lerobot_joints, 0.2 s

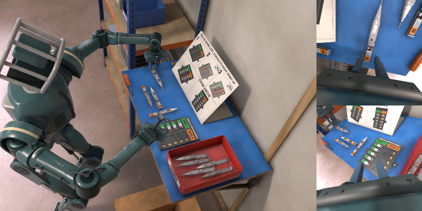R joints 92 23 -98 85 -71 36 -22, 539 77 133, 19 73 -66, 97 -26 0, 35. L joints 35 71 -24 80 72 -98 -59, 424 546 46, 0 0 -100, -85 -53 0, 30. Torso joints 370. Base. Camera 614 -767 1378, -7 61 -79, 98 18 6
{"right_j1.pos": 92.5, "right_j2.pos": 22.6, "right_j3.pos": -98.0, "right_j4.pos": 85.4, "right_j5.pos": -70.8, "right_j6.pos": 36.0, "right_j7.pos": -21.6, "right_grip.pos": 32, "left_j1.pos": 34.5, "left_j2.pos": 70.9, "left_j3.pos": -24.4, "left_j4.pos": 80.4, "left_j5.pos": 72.4, "left_j6.pos": -98.3, "left_j7.pos": -59.2, "left_grip.pos": 28, "t1.pos": 370.1, "forward.pos": 0.0, "left.pos": 0.0, "turn_left.pos": 0.0}

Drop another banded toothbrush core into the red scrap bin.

{"right_j1.pos": 92.5, "right_j2.pos": 22.6, "right_j3.pos": -98.1, "right_j4.pos": 85.4, "right_j5.pos": -70.9, "right_j6.pos": 36.0, "right_j7.pos": -21.6, "right_grip.pos": 32, "left_j1.pos": 32.3, "left_j2.pos": 70.6, "left_j3.pos": -24.6, "left_j4.pos": 79.7, "left_j5.pos": 72.0, "left_j6.pos": -95.6, "left_j7.pos": -59.6, "left_grip.pos": 28, "t1.pos": 370.1, "forward.pos": 0.0, "left.pos": 0.3, "turn_left.pos": 0.0}
